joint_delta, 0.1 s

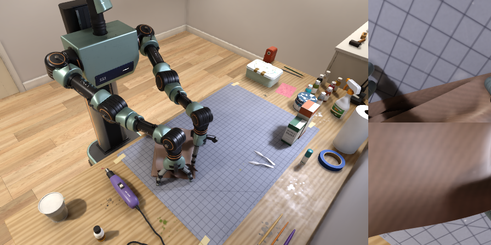R joints 66 -13 31 -10 -93 -47, 705 -121 18, 10 -7 -99, 53 85 0, 123, tips 0 -70 146, 12 69 147, -12 70 146. L joints 66 -17 31 -8 -99 129, 668 69 17, -1 2 -100, 42 -91 -3, 125, tips 0 72 145, 12 -70 147, -12 -70 147. Torso joints 551. Camera 1114 -515 916, -49 52 -70, 70 71 4

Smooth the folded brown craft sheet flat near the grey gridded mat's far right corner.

R500506517496478491499t500499499i500498501m500500500 L506497480495505501501t500500501i500500500m500499500
